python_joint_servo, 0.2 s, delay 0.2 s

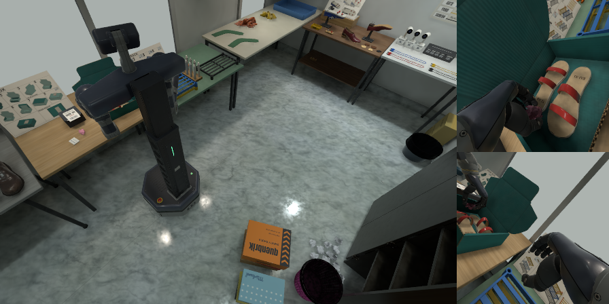R joints 42 10 9 108 62 -90 -60, 441 -333 949, 45 21 -87, 78 37 50, 50, tips 15 14 124, 21 80 125, 4 79 125, -13 80 121, -27 82 109. L joints -12 25 1 86 13 -77 -22, 540 57 856, 0 0 -100, -83 56 0, 26, tips 15 -23 124, 21 -62 125, 4 -65 125, -12 -58 121, -28 -60 109. Torso joints 596. Base. Camera -930 407 1976, 36 -47 -80, -75 -66 5
right.servo_j([0.739, 0.170, 0.157, 1.881, 1.084, -1.573, -1.051])
right.gripper.move(0.050)
right.move_thumb(0.015, 0.014, 0.124)
right.move_index(0.021, 0.080, 0.125)
right.move_middle(0.004, 0.079, 0.125)
right.move_ring(-0.013, 0.080, 0.121)
right.move_little(-0.027, 0.082, 0.109)
left.servo_j([-0.215, 0.437, 0.018, 1.507, 0.235, -1.347, -0.386])
left.gripper.move(0.026)
left.move_thumb(0.015, -0.023, 0.124)
left.move_index(0.021, -0.062, 0.125)
left.move_middle(0.004, -0.065, 0.125)
left.move_ring(-0.012, -0.058, 0.121)
left.move_little(-0.028, -0.060, 0.109)
torso.move(0.596)
base.move(0.000, 0.000, 0.000)

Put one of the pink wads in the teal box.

right.move_index(0.020, 0.079, 0.125)
right.move_little(-0.028, 0.082, 0.109)
left.servo_j([-0.212, 0.394, 0.018, 1.432, 0.246, -1.230, -0.419])
left.gripper.move(0.011)
left.move_thumb(0.015, -0.030, 0.123)
left.move_index(0.021, -0.059, 0.124)
left.move_middle(0.004, -0.061, 0.124)
